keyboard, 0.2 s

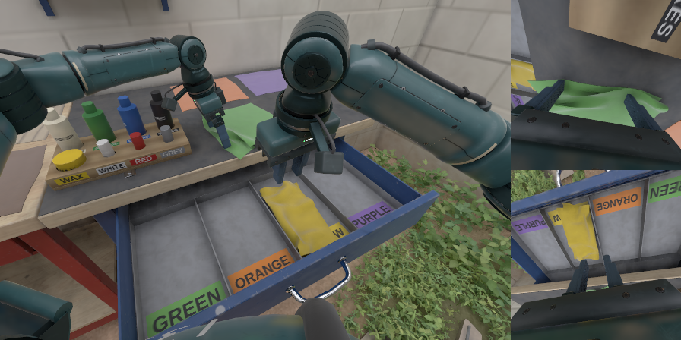R 58 261 291, -1 97 23, -89 9 -44, 29. L -103 317 519, 19 98 10, -46 0 89, 110. Base. Head 14 41. Camera 1175, 0 66 75, 100 0 0

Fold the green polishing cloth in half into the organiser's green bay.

L> a7 s5 j1
